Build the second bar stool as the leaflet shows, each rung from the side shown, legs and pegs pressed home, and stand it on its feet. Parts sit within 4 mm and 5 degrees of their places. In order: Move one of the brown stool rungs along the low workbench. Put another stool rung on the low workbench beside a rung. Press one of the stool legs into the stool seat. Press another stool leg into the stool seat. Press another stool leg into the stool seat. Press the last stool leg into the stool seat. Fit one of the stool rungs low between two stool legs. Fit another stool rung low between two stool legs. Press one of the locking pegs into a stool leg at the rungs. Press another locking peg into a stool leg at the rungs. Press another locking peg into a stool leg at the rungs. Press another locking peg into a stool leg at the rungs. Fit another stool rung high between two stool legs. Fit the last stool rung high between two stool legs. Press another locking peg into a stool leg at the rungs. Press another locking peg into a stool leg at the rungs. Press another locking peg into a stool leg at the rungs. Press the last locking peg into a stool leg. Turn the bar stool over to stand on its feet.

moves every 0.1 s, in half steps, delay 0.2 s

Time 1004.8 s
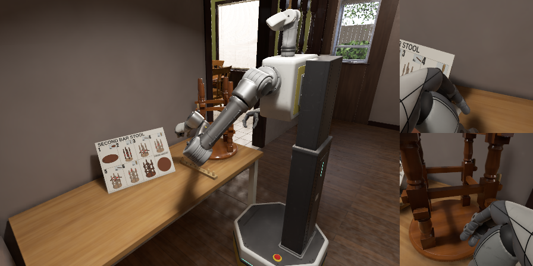C523 R582656647473586457415500553044t514521634i525581636m506581635r488581631e689568669 L466655601505582557599501490013t515470634i516428635m507453580r489457571e495620480

L485588510501462501500e560556556
L488588508500462503500e559548557
L493584504499470501500e549536550
L497574503499482501500e535524536
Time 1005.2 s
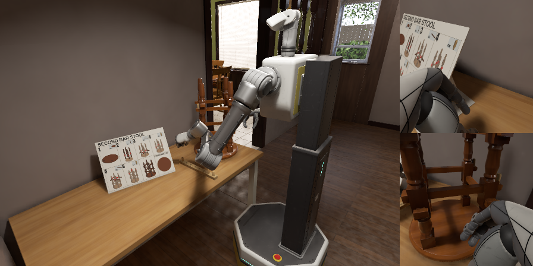C523 R582656647473586457415500553044t514521634i525581636m506581635r488581631e689568669 L462671603491582557599502513013t515470634i516428635m507453580r489457571e507631490

L499560501
L500546500
L500526497
hold
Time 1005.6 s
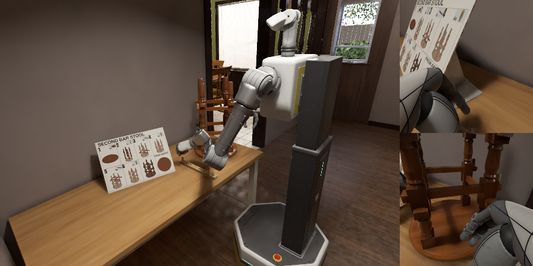C523 R582656647473586457415500553044t514521634i525581636m506581635r488581631e689568669 L462684604486582555598502521013t515470634i516428635m507453580r489457571e513635495

L501500499
hold
hold
L499498499
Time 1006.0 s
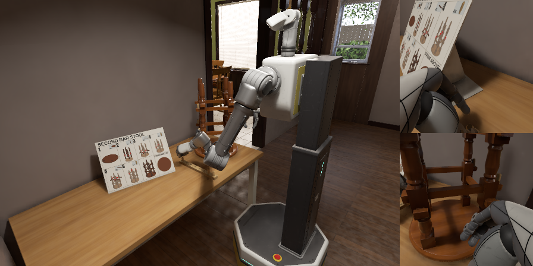C523 R582656647473586457415500553044t514521634i525581636m506581635r488581631e690568669 L462685604486582555598502521013t515470634i516428635m507453580r489457571e513635496

L499502499500498500500
L497508500
L497518500
L496524498
L497526497
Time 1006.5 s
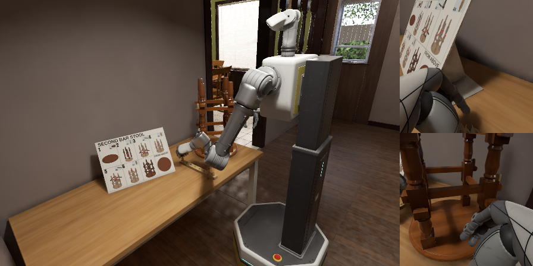C523 R582656647473586457415500553044t514521634i525581636m506581635r488581631e689568669 L461688604486582555598502521013t515470634i516428635m507453580r489457571e514636497

L499522499501498499500
L501518499e498500507
L501510499e497498505
L501506499
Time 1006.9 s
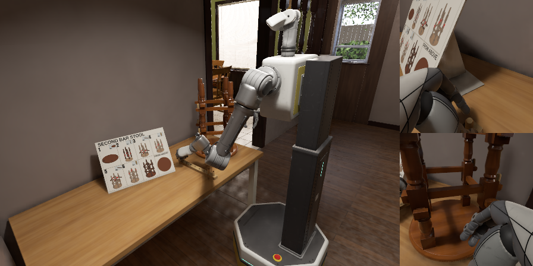C523 R582656647473586457415500553044t514521634i525581636m506581635r488581631e689568669 L461692604486582556597502522013t515470634i516428635m507453580r489457571e515636498

hold
hold
hold
L499498496
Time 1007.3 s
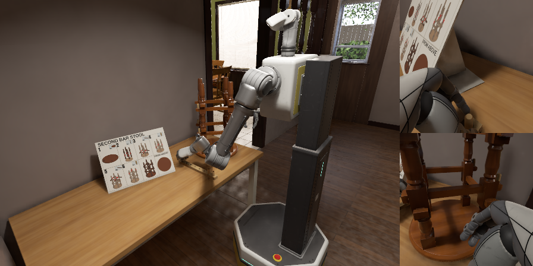C523 R582656647473586457415500553044t514521634i525581636m506581635r488581631e690568669 L461693604486582555597502522013t515470634i516428635m507453580r489457571e515636498

hold
L499498496
hold
hold
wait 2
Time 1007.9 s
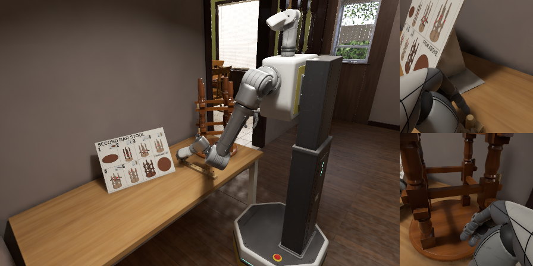C523 R582656647473586457415500553044t514521634i525581636m506581635r488581631e690568669 L461693604486582555597502522012t515470634i516428635m507453580r489457571e515636498

hold
Lt500497500i500504500
hold
Li500504500
Lt500497500i500504500
Li500504500
Li500504500
Lt500497500i500505500
